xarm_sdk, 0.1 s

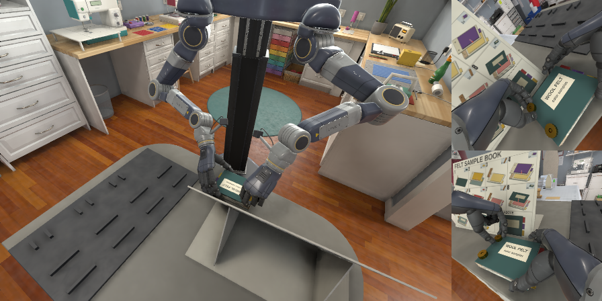R 435 -27 26, 22 66 -72, 97 -25 7, 96, tips 19 -8 124, 21 112 120, 2 102 124, -13 114 117, -28 111 98. L 502 65 43, 0 0 -100, -76 65 0, 17, tips 19 -29 126, 24 -63 127, 6 -58 125, -10 -40 66, -22 -39 59. Base. Camera 883 -4 597, -73 -5 -69, -14 99 7
right.set_servo_cartesian([434.8, -27.3, 25.9, 174.3, -43.9, 79.6])
right.set_gripper_position(850)
right.move_thumb(19.1, -8.5, 123.7)
right.move_index(20.8, 112.4, 120.3)
right.move_middle(1.8, 101.6, 123.7)
right.move_ring(-12.8, 114.1, 117.5)
right.move_little(-28.5, 111.1, 97.5)
left.set_servo_cartesian([501.8, 65.2, 42.8, 179.8, -0.1, -130.7])
left.set_gripper_position(151)
left.move_thumb(19.2, -28.7, 125.8)
left.move_index(24.3, -63.2, 126.6)
left.move_middle(5.9, -58.2, 125.2)
left.move_ring(-10.1, -39.9, 65.8)
left.move_little(-22.0, -38.9, 59.3)
base.move(0.0, 0.0, 0.0)

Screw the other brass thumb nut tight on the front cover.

right.set_servo_cartesian([435.2, -27.1, 26.2, 174.2, -43.9, 79.7])
right.set_gripper_position(761)
right.move_thumb(17.9, 0.3, 125.5)
right.move_index(20.7, 113.1, 119.7)
right.move_middle(3.1, 92.5, 124.7)
right.move_ring(-12.4, 114.2, 118.1)
right.move_little(-28.4, 111.2, 98.0)
left.set_servo_cartesian([500.4, 63.4, 40.1, 179.7, -0.1, -146.2])
left.set_gripper_position(10)
left.move_thumb(16.2, -42.7, 121.8)
left.move_index(23.4, -54.7, 123.5)
left.move_middle(6.0, -54.5, 123.2)
left.move_ring(-10.0, -39.9, 62.8)
left.move_little(-21.0, -38.8, 56.3)
base.move(0.0, -0.2, 0.0)
